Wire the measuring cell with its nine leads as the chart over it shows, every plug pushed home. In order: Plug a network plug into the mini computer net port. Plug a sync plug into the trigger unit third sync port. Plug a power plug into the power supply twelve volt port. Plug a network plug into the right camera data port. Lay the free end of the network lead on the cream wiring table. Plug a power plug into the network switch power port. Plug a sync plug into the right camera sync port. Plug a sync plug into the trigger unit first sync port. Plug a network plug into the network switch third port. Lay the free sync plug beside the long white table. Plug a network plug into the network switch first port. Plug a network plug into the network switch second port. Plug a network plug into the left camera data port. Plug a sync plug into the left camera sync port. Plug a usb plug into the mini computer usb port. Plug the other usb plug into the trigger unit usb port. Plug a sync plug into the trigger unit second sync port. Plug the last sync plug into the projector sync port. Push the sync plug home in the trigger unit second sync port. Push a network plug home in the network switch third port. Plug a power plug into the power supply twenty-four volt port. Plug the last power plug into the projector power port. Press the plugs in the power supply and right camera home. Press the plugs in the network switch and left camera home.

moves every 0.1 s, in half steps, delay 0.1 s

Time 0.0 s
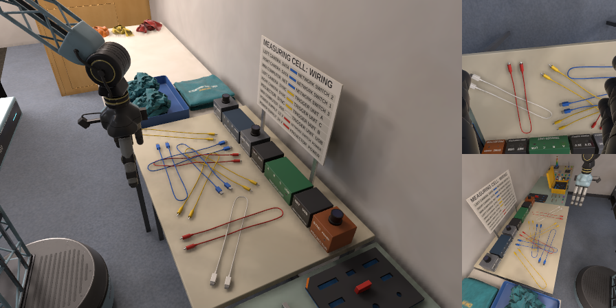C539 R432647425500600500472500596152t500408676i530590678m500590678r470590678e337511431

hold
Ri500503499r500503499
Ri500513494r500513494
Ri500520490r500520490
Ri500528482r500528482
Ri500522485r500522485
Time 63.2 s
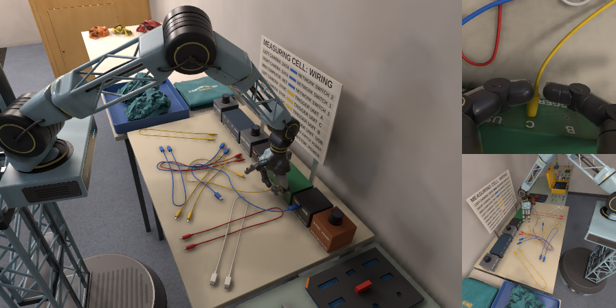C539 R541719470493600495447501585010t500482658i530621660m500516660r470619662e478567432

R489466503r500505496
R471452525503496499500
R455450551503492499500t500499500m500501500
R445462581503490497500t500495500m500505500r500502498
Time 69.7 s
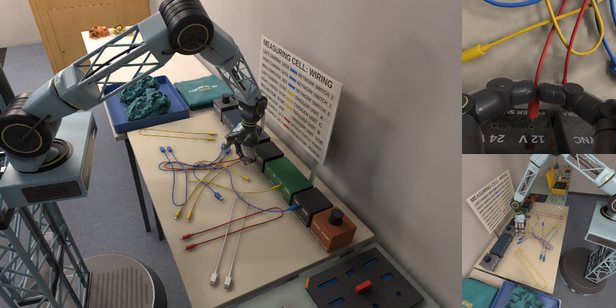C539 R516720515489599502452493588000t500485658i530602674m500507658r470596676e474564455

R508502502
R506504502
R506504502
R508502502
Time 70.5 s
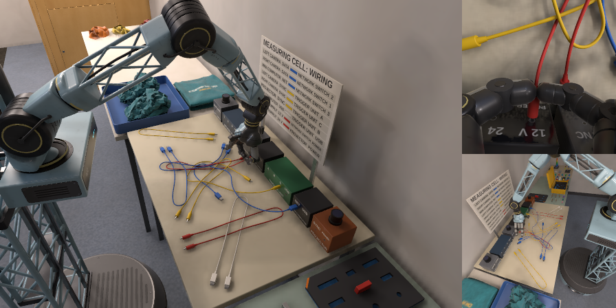C539 R518721516490599502450493586000t500485658i530602674m500507658r470596676e475566456

hold
hold
hold
hold
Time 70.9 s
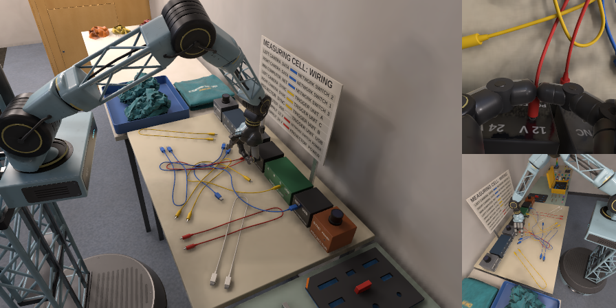C539 R519720516489599502450493586000t500485658i530602674m500507658r470596676e475567456

hold
hold
R505496504501498498500
R506496506
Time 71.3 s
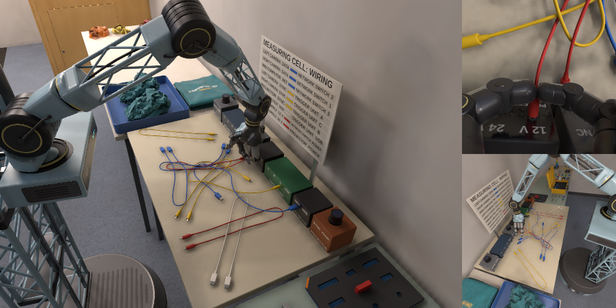C539 R519720516489599502450493586000t500485658i530602674m500508658r470596676e475567456

R510496507500498500500
R512498508500498500500
R514498509
R514498509501498498500
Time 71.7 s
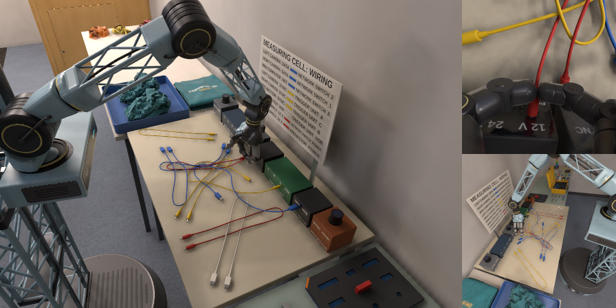C539 R520720517489599501449493585000t500485658i530602674m500508659r470596676e475567456

hold
hold
hold
R503498503t500504498i500503498m500495497
R499498502t500500501i500501500m500499500
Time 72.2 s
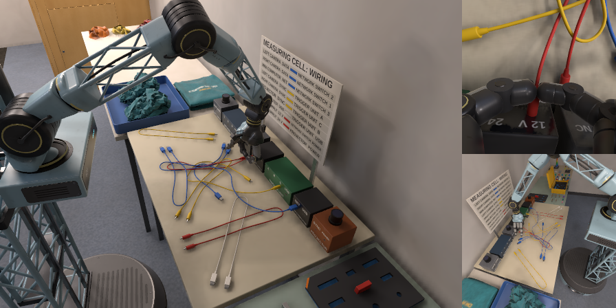C539 R520720517490599501448493585000t500485658i530602674m500508659r470596676e475567456

R497498501t500499500m500501500
R496498499
R496498499t500498499m500502500
R496492499m500503500r500502499
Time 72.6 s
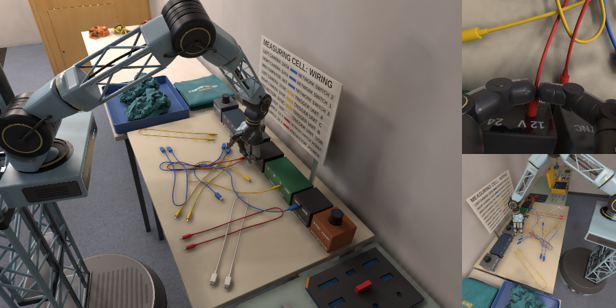C539 R520720517490599501448494585001t500484659i530602674m500508659r470596676e475566456

R494480498500494500500t500495499i500504498m500506500r500505497
R487466500500488500500
R469454519499474496500t500498500i500510493m500505501r500513493
R449452543500458494500i500508495r500518489
